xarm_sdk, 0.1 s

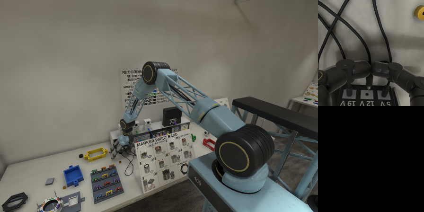R 252 -752 827, 6 -16 -98, 100 7 5, 0, tips 0 -12 158, 30 104 172, 0 8 160, -30 104 172. Base. Camera 500 222 1636, -44 -81 -39, -88 46 5
arm.set_servo_cartesian([252.2, -752.2, 827.5, 177.0, 9.6, 93.5])
arm.set_gripper_position(0)
arm.move_thumb(0.0, -12.3, 157.9)
arm.move_index(30.3, 103.8, 172.2)
arm.move_middle(0.0, 8.2, 160.1)
arm.move_ring(-30.3, 103.9, 172.0)
base.move(0.0, 0.0, 0.0)

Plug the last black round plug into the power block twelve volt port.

arm.set_servo_cartesian([253.4, -766.4, 828.5, 179.0, 2.0, 91.7])
arm.move_thumb(0.0, -7.0, 154.4)
arm.move_index(30.3, 99.3, 174.0)
arm.move_middle(0.0, -1.7, 154.2)
arm.move_ring(-30.3, 98.8, 175.0)
